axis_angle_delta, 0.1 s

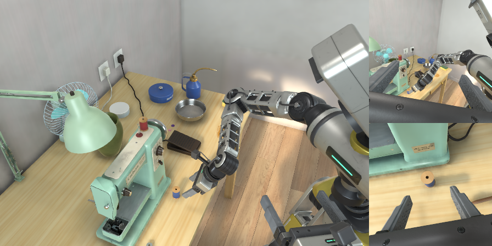R 396 -326 76, 45 -39 -80, -65 -76 0, 70. L 362 107 520, -17 -98 -7, -97 18 -14, 110. Camera 700 391 1050, -28 -71 -65, -93 37 0

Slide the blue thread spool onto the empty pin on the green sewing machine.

right position: 1.3 -1.0 -1.2; rotation: -0.04 0.00 1.00 0.1
